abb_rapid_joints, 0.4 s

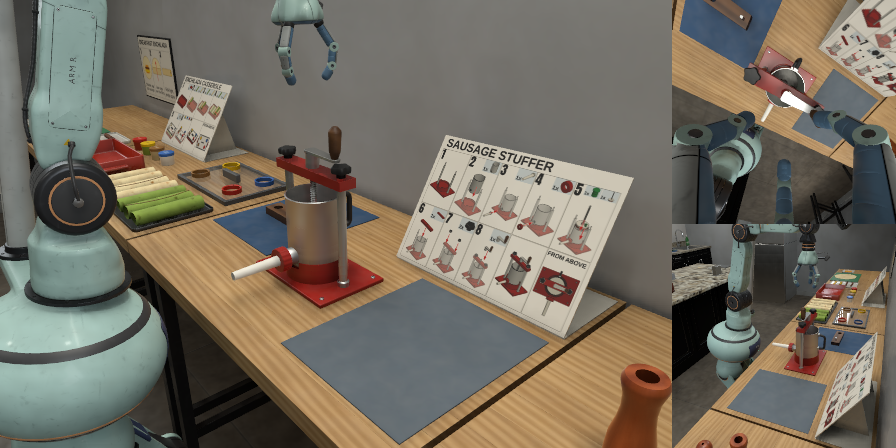R joints 7 -1 85 -1 88 83, 402 -55 429, 1 -3 -100, -1 -100 3, 74, tips 0 -45 146, 39 23 146, -39 23 146. Torso joints 277. Base. Camera -196 -913 566, 57 72 -40, 78 -62 -3
MoveAbsJ [7.2,-1.0,84.6,-0.9,88.0,83.3], vmax, fine, tool0;
g_MoveTo 74.1;
Set_thumb [0.0,-45.0,146.1];
Set_index [39.1,22.6,146.2];
Set_middle [-38.8,22.7,146.1];
Set_torso [276.9];
Set_base [0.0,0.0,0.0];

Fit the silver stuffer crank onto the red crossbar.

MoveAbsJ [6.9,-1.0,80.3,-1.0,92.6,83.6], vmax, fine, tool0;
g_MoveTo 74.5;
Set_thumb [0.0,-45.2,146.1];
Set_index [39.3,22.8,146.3];
Set_middle [-39.0,22.9,146.2];
Set_base [0.0,0.1,0.0];
